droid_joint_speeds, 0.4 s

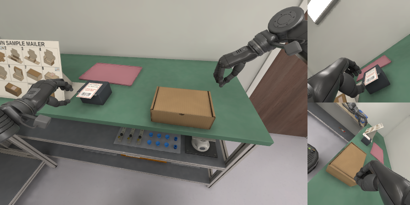R joints 105 32 -75 54 117 -90 -61, 610 -184 156, 0 0 -100, 4 100 0, 0, tips 14 50 122, 22 53 126, 4 51 125, -13 51 122, -28 53 109. L joints 107 104 -99 133 17 -33 73, 481 411 141, 67 3 -74, -74 -3 -67, 31, tips 15 -24 124, 21 -70 125, 4 -70 125, -12 -71 122, -27 -73 109. Torso joints 181. Base. Head 9 34. Camera 164 15 447, 71 13 -69, 15 -99 -3

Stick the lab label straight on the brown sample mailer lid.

[0.00, 0.00, 0.00, 0.00, 0.00, 0.00, 0.00, 1.00, 0.000, 0.000, 0.000, 0.000, 0.000, 0.000, 0.000, 0.000, 0.000, 0.000, 0.000, 0.000, 0.000, 0.000, 0.000, 0.23, -0.15, -0.74, -0.18, -1.31, 0.07, 1.03, 0.67, 0.000, 0.000, 0.000, 0.000, 0.000, 0.000, 0.000, 0.000, 0.000, 0.000, 0.000, 0.000, 0.000, 0.000, 0.000, 0.000, 0.000, 0.000, 0.000, 0.00, 0.00]
